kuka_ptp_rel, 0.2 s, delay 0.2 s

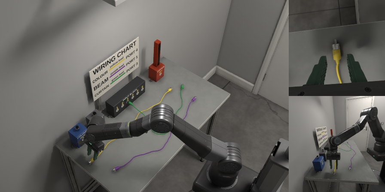R joints -28 59 49 14 63 -58, 688 313 49, 4 26 -97, 99 -16 0, 36. Torso joints 455. Camera -45 949 1571, 36 -56 -74, -84 -55 1

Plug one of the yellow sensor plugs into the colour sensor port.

PTP_REL {A1 -0.28, A2 0.92, A3 0.13, A4 0.10, A5 -1.38, A6 -0.88}
